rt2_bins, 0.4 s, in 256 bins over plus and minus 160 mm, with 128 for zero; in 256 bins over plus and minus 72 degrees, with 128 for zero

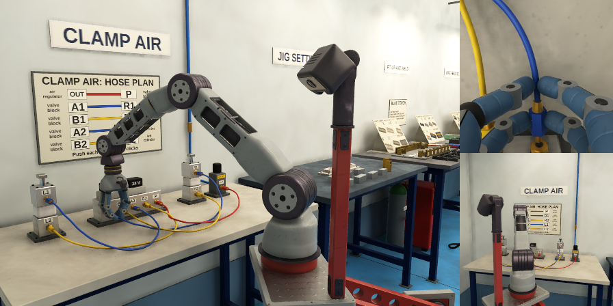R 846 -327 54, -2 3 -100, 78 63 0, 2, tips 19 -9 147, 18 9 147, -18 14 146, -18 -12 146. Base. Camera 524 998 474, -7 -99 -15, -100 7 -1

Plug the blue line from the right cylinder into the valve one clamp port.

0 133 122 129 128 128 128 255 128 128 128 128 128 128 128 128 128 128 128 128 128 128 128
